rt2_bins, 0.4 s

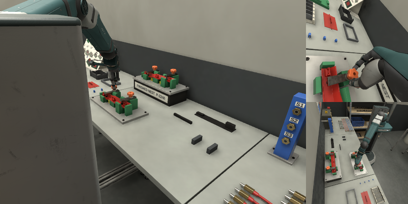R 651 -463 75, 0 0 -100, 78 -63 0, 12, tips 10 27 125, 20 65 125, 7 44 72. Base. Camera -302 -76 445, 75 -51 -42, -55 -83 3

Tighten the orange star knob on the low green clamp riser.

0 128 128 128 128 128 128 203 129 118 129 125 138 129 128 128 128 128 128 128
